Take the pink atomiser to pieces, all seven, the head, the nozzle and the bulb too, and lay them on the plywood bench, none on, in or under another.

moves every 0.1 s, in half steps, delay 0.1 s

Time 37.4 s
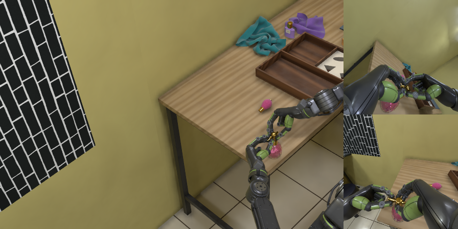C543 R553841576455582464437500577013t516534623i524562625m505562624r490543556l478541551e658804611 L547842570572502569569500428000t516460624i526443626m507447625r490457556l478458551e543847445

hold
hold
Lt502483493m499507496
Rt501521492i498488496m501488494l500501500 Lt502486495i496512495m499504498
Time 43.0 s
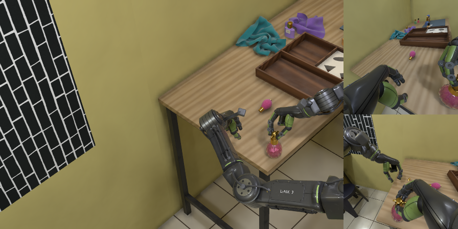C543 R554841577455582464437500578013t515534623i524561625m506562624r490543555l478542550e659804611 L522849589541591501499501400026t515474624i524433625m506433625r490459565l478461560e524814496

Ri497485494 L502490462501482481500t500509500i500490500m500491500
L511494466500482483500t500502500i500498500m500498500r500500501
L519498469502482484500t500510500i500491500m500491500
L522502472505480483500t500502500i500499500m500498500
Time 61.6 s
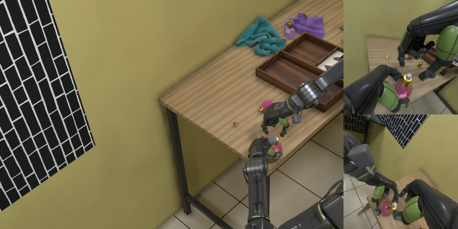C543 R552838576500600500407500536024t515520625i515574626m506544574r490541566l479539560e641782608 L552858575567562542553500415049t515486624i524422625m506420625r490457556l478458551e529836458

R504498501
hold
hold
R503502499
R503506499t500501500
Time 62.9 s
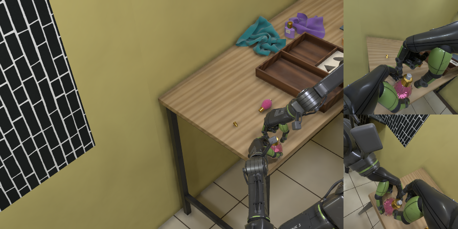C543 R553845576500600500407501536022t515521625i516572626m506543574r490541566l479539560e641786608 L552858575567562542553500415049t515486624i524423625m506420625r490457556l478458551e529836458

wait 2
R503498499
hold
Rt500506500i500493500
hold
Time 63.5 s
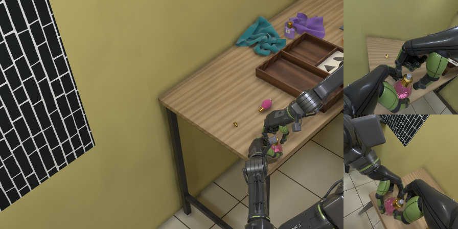C543 R553847576500600500407500536022t515521625i516572626m506543574r490541566l479539560e641787608 L552858575567562542553500415049t515486624i524423625m506420625r490457556l478458551e529836458

Rt500506499i500493499
Rt500506499i500493499
Rt500502500i500498500
Rt500504499i500495499m500500499r500500499
Rt500508498i501490497m500500497r500500497l500500498
Rt500510497i501488496
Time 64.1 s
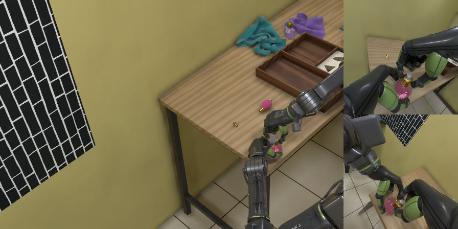C543 R553847576500600500407500536012t515527625i515565626m506544574r490541566l479539560e641787608 L552858575567562542553500415049t515486624i524423625m506420625r490457556l478458551e529836458

Rt501511498m500500497r500500497l501500497
Rm500500497r500500497
Rm500500497l501501497
Rm500500497r500500497
R503496499499500502500
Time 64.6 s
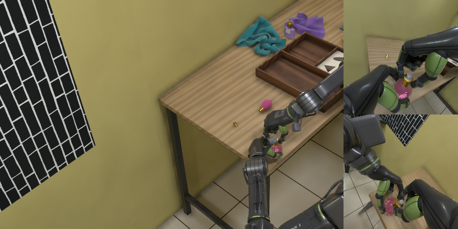C543 R553847576500600500407500536011t515528625i515564625m506544569r490540562l479539556e641787608 L552858575567562542553500415049t515486624i524423625m506420625r490457556l478458551e529836458

Rm500500497r500500497l500500498
hold
hold
R503498499t500505499i501494499
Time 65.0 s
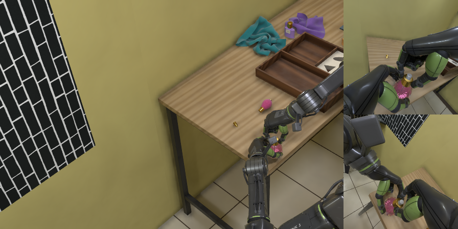C543 R553847576500600500407500536011t515528625i515564625m506544566r490540559l479540553e641787608 L552858575567562542553500415049t515486624i524423625m506420625r490457556l478458551e529836458

Rt500499500i500499500m500500501r500500501l500500501
Rt500498500i500502500
Rt500496500i500504500
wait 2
Rm500500502r500500502l500500502
Rl501499503
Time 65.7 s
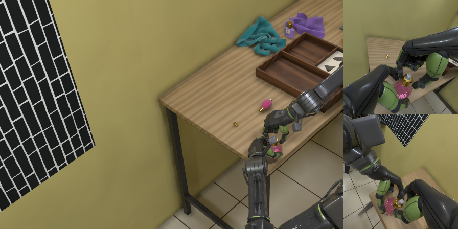C543 R553847576500600499407500536018t515523625i515569626m507544567r490540559l479540554e641787608 L552858575567562542553500415049t515486624i524423625m506420625r490457556l478458551e529836458

Rt500501500m500500502
Rm500500502r500500502l501499502
Rm500500502l500500502
Rm500500502r500500502
Rm500500502r500500502 Lt503471494i498513498m500515496
R502498501500514500500m500500502l500500501
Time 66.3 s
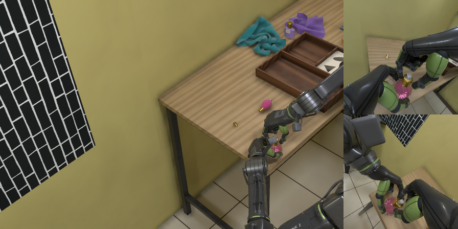C543 R553847576500600499407500536017t515524625i515569626m507544570r491540563l479539558e641787608 L552858575567562542553500415049t515486624i524423625m506420625r490457556l478458551e529836458

R502498501500538500500m500500502r500500502l500500501
R503498499500552500500m500500502
R501498498500558500500m500500502
R501498498500560500500
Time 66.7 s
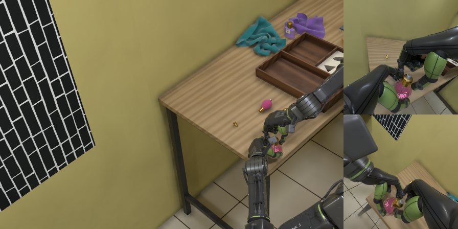C543 R553847576500600499418500557017t515524625i515569626m507543572r491540565l479539559e637788606 L552858575567562542553500415049t515486624i523423625m506420625r490457556l478458551e529836458

R503498499501562498500
R503498499501562498500
R501498498502560501500
R503498499502560501500
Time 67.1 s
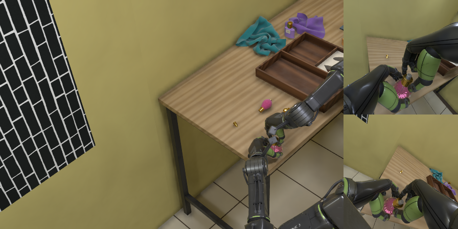C543 R553847576500600499452501588017t515524625i515569626m507543574r491540566l479539559e627789600 L552858575567562542553500415049t515486624i523422625m506420625r490457556l478458551e529836458

R503498499500560500500
R503498499500560500500
R503498499500560500500
R502498501500560500500
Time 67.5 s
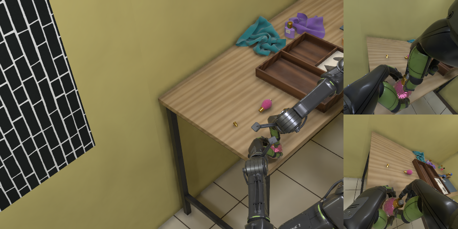C543 R553847576499600500496500600017t515524625i515569626m507543574r491540566l479539559e618792592 L552858575567562542553500415049t515486624i523423625m506420625r490457556l478458551e529836458

R504498501500558500500
R504498500500556500500
R504498500500556500500
R502496501500554500500
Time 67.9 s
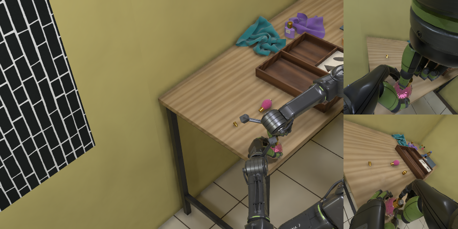C543 R553847576499600500540501592017t515524625i515569626m507543574r491540566l479539559e611793585 L552858575567562542553500415049t515486624i523423625m506420625r490457556l478458551e529836458

R502498501500552500500
R502498501500550500500
R502496501500536500500
hold
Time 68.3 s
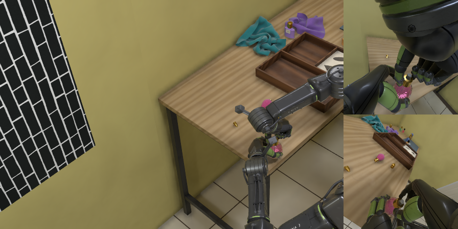C543 R553847576499600500573500568017t515524625i515569626m507543574r491540566l479539559e606788579 L552858575567562542553500415049t515486624i523423625m506420625r490457556l478458551e529836458

hold
R504498500
R504498500500500500500
hold
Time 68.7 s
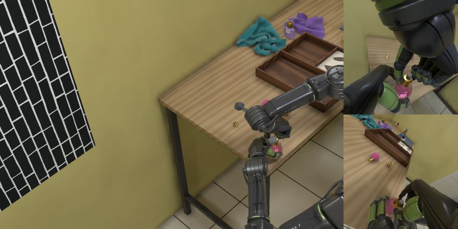C543 R553847576499600500577500564017t515524625i515569626m507543574r491540566l479539559e605787578 L552858575567562542553500415049t515486624i523422625m506420625r490457556l478458551e529836458

hold
Rt500504500i500496500
Rt500506500i500494500
Rt499506500i500494500
Rt499501500
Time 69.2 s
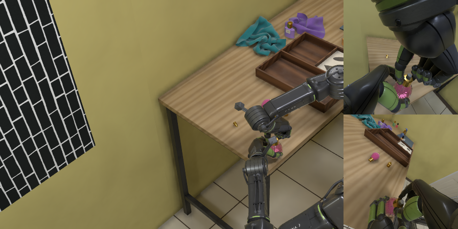C543 R553847576500600500577500563013t515527625i515566626m507543574r491540566l479539559e605787578 L552858575567562542553500415049t515486624i523422625m506420625r490457556l478458551e529836458

Rt500505498i501494498
Rt501510497i502490497m500500497r499500498l500501498
Rt501512497i502489497r500500497l501500497
Rm500500497l501501497
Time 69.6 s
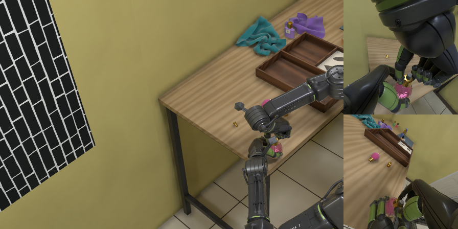C543 R553847576500600500577500563011t515528625i515565626m507543572r490540565l478539558e605787578 L552858575567562542553500415049t515486624i523422625m506420625r490457556l478458551e529836458

Rm500500497r500500497l501501497
Rm500500497r500500497
Rm500500497l500500498 Lt501472494
Rm500500497r500500497l500500498
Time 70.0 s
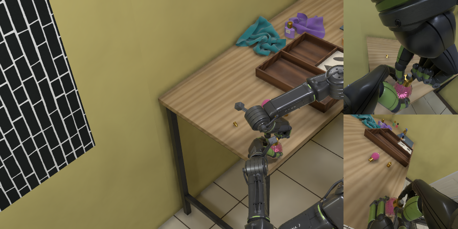C543 R553847576500600500577500563011t516528625i516565626m507544568r490540561l479540555e605787578 L552858575567562542553500415049t515486624i523422625m506420625r490457556l478458551e529836458

hold
Rm500500497r500501497l500501498
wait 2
R504498501500496500500m500501498r499501499l500501499
R504498501500484500500
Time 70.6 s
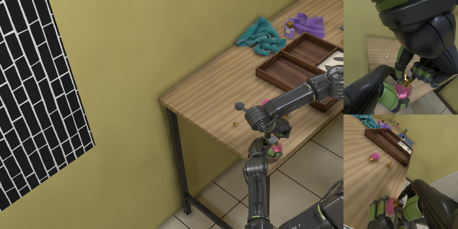C543 R553847576500600500577500564011t516528625i515565626m507544564r491541557l479541552e605787578 L552858575567562542553500415049t515486624i523423625m506420625r490457556l478458551e529836458

R504496501500474500500
R504498500499470502500r500501499
R503498499500470500500
R502498501500470500500
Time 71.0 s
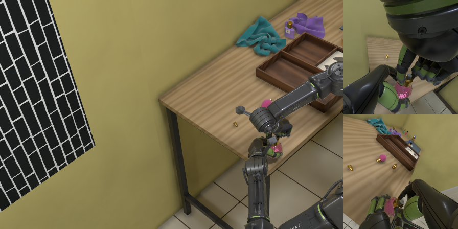C543 R553847576499600500563501577012t516528625i515565626m507545563r490542556l478542551e607786580 L552858575567562542553500415049t515486624i523423625m506420625r490457556l478458551e529836458

R502498501500470500500
R504496501500470500500
R504498500500470500500
R503498499500468500500
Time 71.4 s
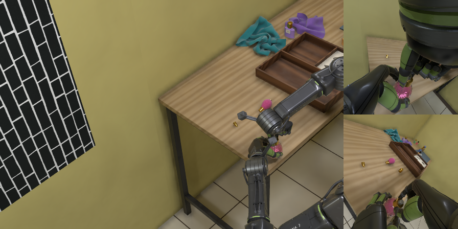C543 R553847576500600500544500590012t516528625i515565626m507545563r490542556l478542551e609783583 L552858575567562542553500415049t515486624i523422625m506420625r490457556l478458551e529836458

R503498499500468500500
R504496501499470502500
R504498501499472502500
R502498501500470500500
